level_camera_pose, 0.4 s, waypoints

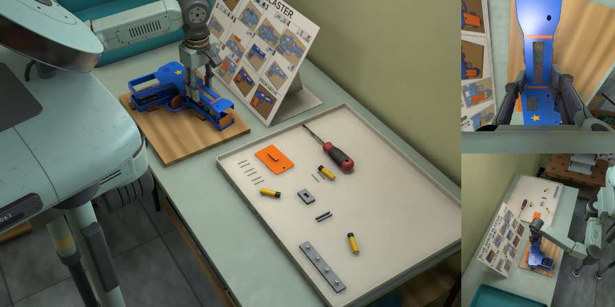R -105 914 1163, 0 100 -1, -75 0 -67, 41. Base. Camera 1004, -2 71 71, 100 3 0
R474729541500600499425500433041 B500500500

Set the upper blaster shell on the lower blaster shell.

R474730541500600500426499433029
